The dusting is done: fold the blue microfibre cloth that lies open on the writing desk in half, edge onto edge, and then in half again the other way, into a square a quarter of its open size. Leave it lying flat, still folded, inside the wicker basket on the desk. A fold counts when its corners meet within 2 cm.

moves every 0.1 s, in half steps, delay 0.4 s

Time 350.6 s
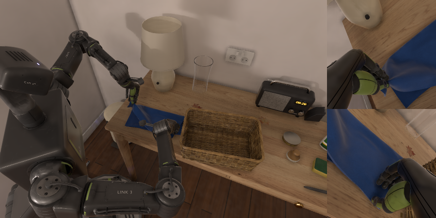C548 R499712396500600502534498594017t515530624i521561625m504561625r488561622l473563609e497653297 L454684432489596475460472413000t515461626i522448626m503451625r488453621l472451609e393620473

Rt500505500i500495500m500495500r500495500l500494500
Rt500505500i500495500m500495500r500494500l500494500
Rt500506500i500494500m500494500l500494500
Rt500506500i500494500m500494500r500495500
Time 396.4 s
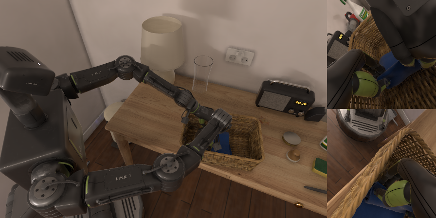C548 R542700366538593500410537521000t519542623i521559627m503554625r487550622l472550610e497640311 L547700396513599505403511523000t522458623i523439628m506446627r487453622l472451609e452631431

hold
hold
hold
Rt502531483i498475489m501490495r500499499l500502500 Lt499468482i497527488m499512493r500498500l500498500
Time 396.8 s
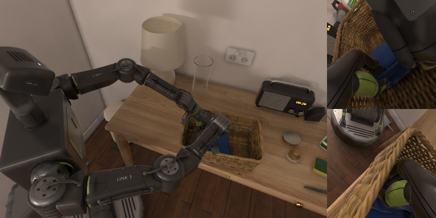C548 R539705367532595502407531521000t519542623i521559627m503554625r487550622l472549610e497643312 L544705396505600508403503523000t522458623i523440628m506446627r487453622l472451609e452633430

Rt499513494i499489495m501500498r500508500l498509501 Lt496487493i498513494m498501497r499489501l499491501
Rt497490501i499506499m501512500r500513500l499522501 Lt494510500i499496497m498488499r499480500l499481501
Rt496481502i499512499m501515500r500515499l500520500 Lt494518501i500491498m500488499r500477501l500479500
Rt497479501i500511498m501514499r502511498 Lt493520501i499490498m500486499r501487499l501486499
Rt498482500i500508499m500507500r501509499l502505498 Lt495517501i499491500r501494499l501493499
Rt499494500i500502500m500502500l501502499 Lt499505500i500497500m500496500
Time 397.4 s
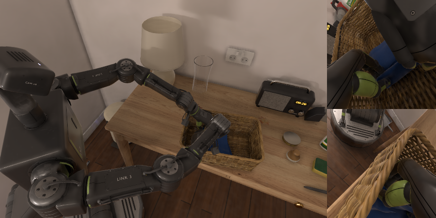C548 R540705367532595502407531521001t519542623i521560627m503557626r487555623l471555610e497643312 L544705396504600508403502523003t521459623i522439627m504444626r487447622l471446610e452633430

Rt500501500r500502501 Lt500499501i500501501
Rt501504500i500501500r500497500l500497500 Lt501495500i500499500m500499500r500503500l501503500
Rt501509499i500498499m500499499r500495500l500496500 Lt501491499i500501500m500501500
R496496500t501512498i500496499m500497499l500496500 L497496497t501486498i500505499m500503500r500504500l500504500
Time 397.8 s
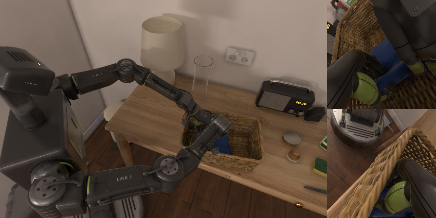C548 R540705366532595501407531522036t514520624i521571625m504571625r488570621l472572609e497643312 L544705397504600508403502523037t514480624i521428625m504429625r487430622l472428609e452633430

R496494500t501511498i500495499 L496494500t501488498r500502500
R496490500 L494490501t501494499r500502500l500502500
R494486501t500501500m500498500r500498500l500498500 L494486501t500499500m500502500r500503500l500503500
R491476500t500498501m500499501r500499500l500499500 L492476501t500502501m500501500r500502500l500502500
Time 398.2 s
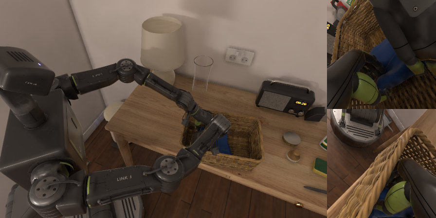C548 R539705366532595501407531522030t515526624i521571625m504570625r488567621l473570609e497643312 L544705397504600508403502523030t515473624i521429625m504429625r487432621l473430609e452633430

R487462501t499494502i500502501m500501501r500502500l500502500 L487460501498500501500t500506501i500498500m500499500r500498500l500498500
R486450502501500497500t499488502i500507501m500506501r500508500l500508500 L482442504496500502500t499513501i500494500m500494500r500491500l500491500
R488442503499500494500t499487501i500507501m500507500r500509500l500509500 L479426507496500500500t499514501i500493501m500493500r500490500l500490500e481458526
R496440500496502491500 L479414512495500498500e479452527
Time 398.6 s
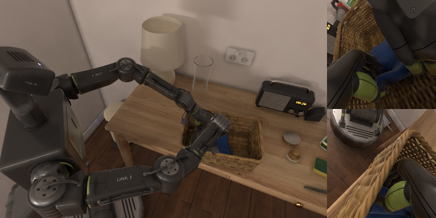C548 R539702367532595501407531522019t516533622i521567624m504567625r488565621l473567609e497642311 L543702397504600508403502523018t516466623i521433625m504433625r488436621l472434610e452631431

R502444499495502489500 L479412512493500499500e478456525
R509452496495500485500 L478414514493502499500
R514460496494500481500e500470500 L476418519493502499500
R521470497490502478500e497472508 L467428525495500498500
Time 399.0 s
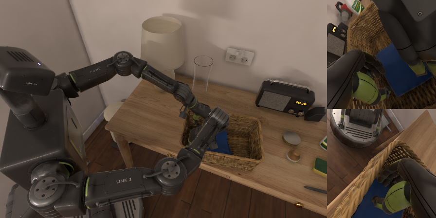C548 R537692367535594501408534522036t515522624i521573625m504573625r488573621l473576609e498636307 L540690398504600506403503523036t515478624i521427625m504427625r487427621l472425610e448622437

R530480500489504474500e495474518 L457442532496500495500
R539488500487504471500 L446456537496500495500
R547490503488504468500 L440464542496500495500
R553496505488504468500 L442472541
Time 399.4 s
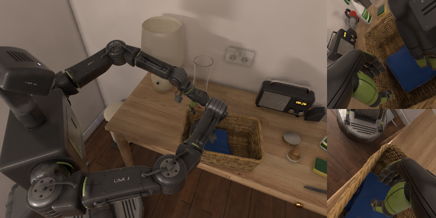C548 R540683366546589497413546521040t514519624i521574625m504575625r488575621l473577609e498630307 L536672402506600501403505523040t514481624i521426626m504425625r487425621l472423610e440614444

R557506505488504468500 L444486538498500496500
R557520505491502469500 L452496530498500496500e452498534
R553536505492500471500 L462500523498500496500
R543542503494498476500 L472500517498500496500
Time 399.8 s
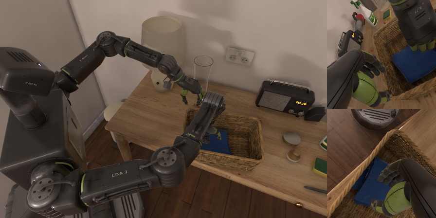C548 R551680366564576487426565518040t514519624i521574625m504575625r488575621l473577609e497627313 L525663410510599498403510523040t514481624i521426626m504425625r487425621l472423610e428611455

R529534502497498484500 L481502511
R516520502499500492500 L488500503
hold
L498498496
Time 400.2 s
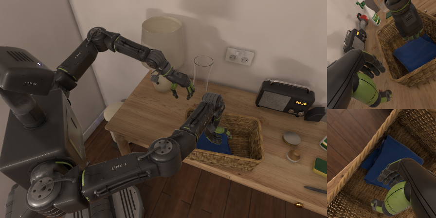C548 R563685368578559481442581514040t514519624i521574625m504575625r488575621l473577609e495631320 L516663417513599497403513522040t514481624i521426626m504425625r487425621l472423610e418611462

hold
hold
Lt505498501i500495500
Lt529484498i501477499m500487503r500495501l500499500
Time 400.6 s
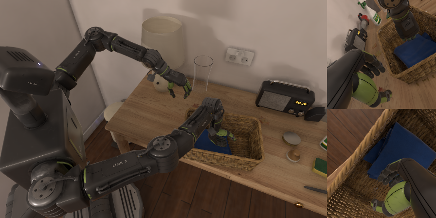C548 R567689369581555480446584513040t514519624i521574625m504575625r488575621l473577609e494633323 L514663418513599497403514522040t514481624i521426626m504425625r487425621l472423610e417611463

Lt549463486i503455491m500462501r499480501l498492499
Lt547444468i505447480m500440490r497458496l494479495
Lt520436456i505456474m500442479r496446483l490466485
Lt494448461m501461477r497458481l491465479
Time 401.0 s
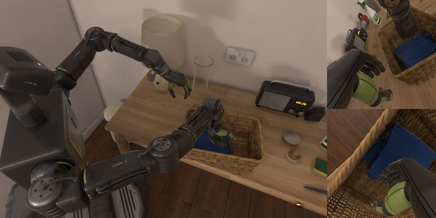C548 R567689369581555480447584513040t514519624i521574625m504575625r488575621l473577609e494633323 L514663418513599497403514522044t533473625i521412626m504418627r487422622l472423610e417611463

Lt485471479i501489490r498477485l495478484
Lt489490494i500498498m500495496l498492493
Lt496503506i501507507m500524516r500508506l500501500
Lt493512513i502517515m500581517r503554518l502520513
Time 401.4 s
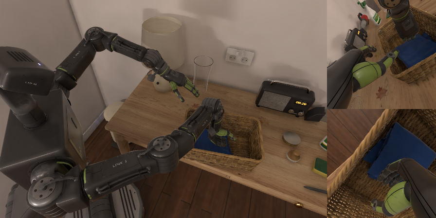C548 R567689368581555480446584513040t514519624i521574625m504575625r488575621l473577609e494633323 L514663418513599497403514522032t565403577i527360600m504352607r483365607l462384593e417611463

Lt485518517i503522517m501606477r506595491l511563509
Lt479518512i501523515m501579441r506586451l516578476
Lt482513508r503546443l512556455
Lt490506502i500509504l508519457
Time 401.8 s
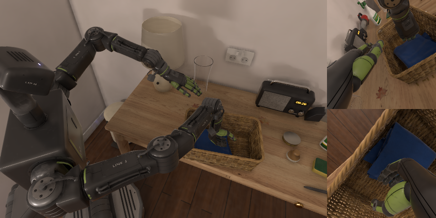C548 R567689368581555480446584513040t514519624i521574625m504575625r488575621l473577609e494633323 L514663418513599497403514522014t556402582i528366606m504381624r484378615l462386593e417611463

Lm500499493
Lt500502500r500499494
R493484494501500502500 Lt500502500r500499495l500499498
R485458487503500507500 Lr500498497
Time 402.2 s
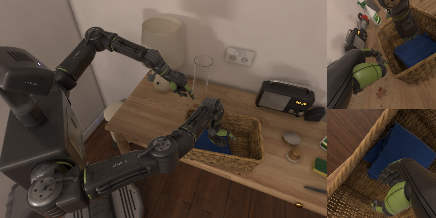C548 R567689368581555480446584513040t514519624i521574625m504575625r488575621l473577609e494633323 L514663418513599497403514522000t533420595i529389621m505460565r490464564l478463558e417611463

R480430478505500515500 L499496498r500499498
R473410475505500522500 Lr500500499
R471416474508504523500
R473440475510512522500e500466489 L498498496
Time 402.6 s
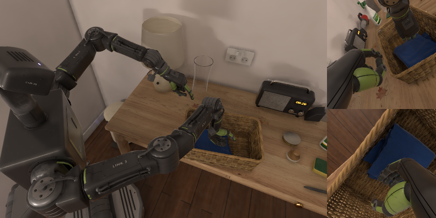C548 R565685368580557481445582513040t514519624i521574625m504575625r488575621l473577609e495631320 L514663418513599497403514522000t533422595i529390621m505459564r490462559l478462554e417611463

R480466474510522522500 L500498496
R485480476513528519500 L501498497
R487490480513532514500
R487490480512534512500
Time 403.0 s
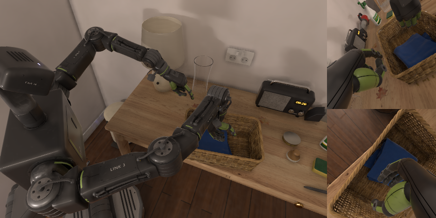C548 R559670363569570482433571520040t514519624i521574625m504575625r488575621l473577609e495622315 L514663418513599497403514522000t533422595i529390621m505459564r490462558l478462554e417611463

R488490479512534512500 L498496496
R490492478513534514500
R491494480513534514500 L498498496
R493494479512532512500 L500498496
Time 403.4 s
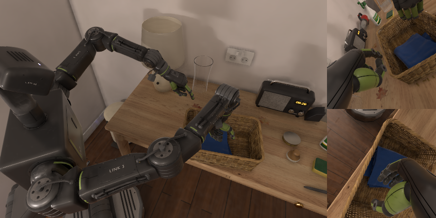C548 R556667358554580474433559544040t514519624i521574625m504575625r488575621l473577609e496621312 L514663418513599497403514522000t533422595i529390621m505459564r490462558l478462554e417611463

R493494479512532512500
R495494478513534514500
R494494481513534514500 L498498496
R496494480512534512500
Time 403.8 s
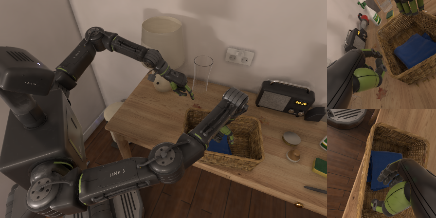C548 R554666354540587470440549563040t514519624i521574625m504575625r488575621l473577609e497622308 L514663417513599497403514522000t533422595i529390621m505459564r490462558l478462554e418611462

R496496482512532512500 L498498496
R497496479513532514500
R497498479512534512500e505502472 L500498496
R498498481509534509500
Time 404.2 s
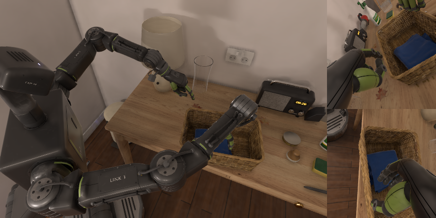C548 R553665350521593471456536582040t514519624i521574625m504575625r488575621l473577609e498623303 L515663417513599497403514522000t533422595i529390621m505459564r490462558l478462554e418611462

R498496481505536507500 L500498496
R498498481503536503500 L500498496
R497500479500536500500 L502498495
R499500478498538501500 L504498494
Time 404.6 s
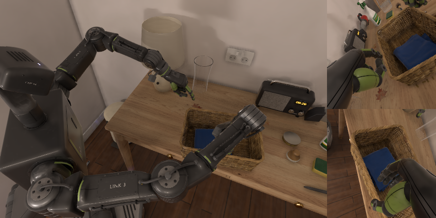C548 R552665346508596474473527592040t514519624i521574625m504575625r488575621l473577609e499624296 L515663416513599497403514522000t533422595i529390621m505459564r490462558l478462554e418611462

R499500478498538501500 L503498492501500502500
R499500478498538501500 L504498489
R501502478497538499500e495496469 L506498489
R501502478498536501500e495494474 L506498489
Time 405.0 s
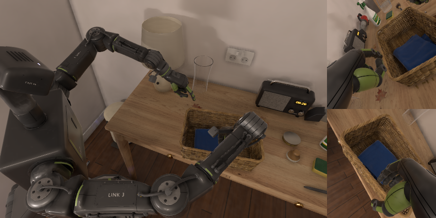C548 R552666342499596473499527596040t514519624i521574625m504575625r488575621l473577609e498625287 L516663416513599497403514522000t533422595i529390621m505459564r490462558l478462554e419611461

R499502478500536500500e494492472 L506498489501500502500
R500502480500538500500e497496477 L506498489
R501502482498538501500 L507498486
R500504485498538501500 L509498485
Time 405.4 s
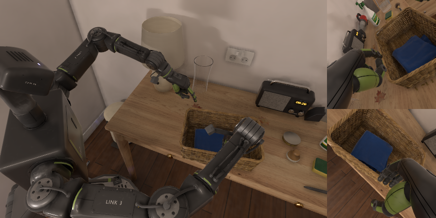C548 R552666338491596473526529592040t514519624i521574625m504575625r488575621l473577609e497624280 L517663413512599497403513522000t533422595i529390621m505459564r490462558l478462554e422610460

R499504487498536501500 L511498484
R501504488498536501500 L511498484500500500500
R500504491498538501500 L509498481501500502500
R500506496498538501500 L510498478
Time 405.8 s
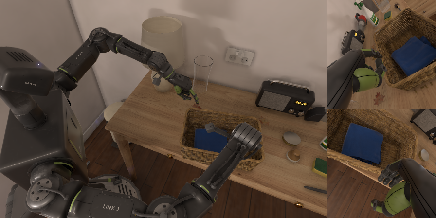C548 R553668334483596476551530581040t514519624i521574625m504575625r488575621l473577609e496623274 L519663410511599498403511522000t533422595i529390621m505459564r490462558l478462554e425610458

R501510497497536503500 L516498471
R501514497496536506500 L522502462e532494468
R501520497497538508500e504500514 L528504450
R502526499499538507500e504500514 L535504441500500500500
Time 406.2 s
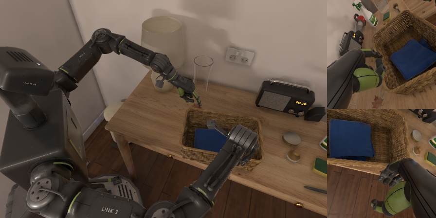C548 R553669332476595480571531563040t514519624i521574625m504575625r488575621l473577609e495623272 L522663406510599498403510522000t533422595i529390621m505459564r490462558l478462554e428610455

R502528499498536505500 L538506433
R503532497498536505500 L538510428500500500500
R502534499499536507500 L538512428500500500500
R500536500497536508500 L537514429
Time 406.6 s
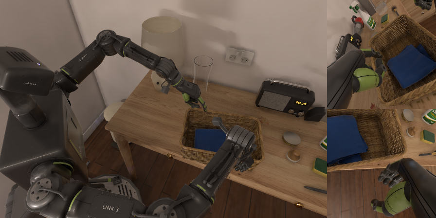C548 R554675332465593487585537537040t514519624i521574625m504575625r488575621l473577609e496623274 L530665394510600498403510522000t533422595i529390621m505459564r490462558l478462554e437609446

R500536500497536508500 L535516435500500500500e541514434
R500536500498536505500 L529518441e535514436
R500526500498528505500 L519514459
R498510501499514503500 L505506482
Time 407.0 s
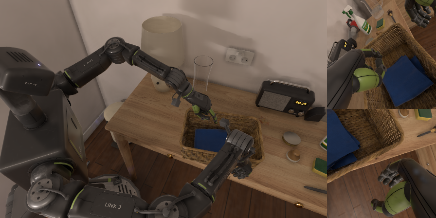C548 R554682332459591495590541515040t514519624i521574625m504575625r488575621l473577609e497626277 L537667380509600498403509523000t533422595i529390621m505459564r490462558l478462554e447612433

R496498502
hold
hold
hold
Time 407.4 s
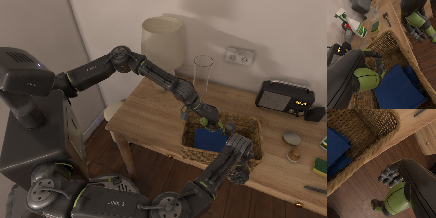C548 R555688332455589503589545497040t514519624i521574625m504575625r488575621l473577609e498628279 L542671371509600498403509523000t533422595i529390621m505459564r490462558l478462554e452614424

hold
R497496503 L497500503
R495496504
hold
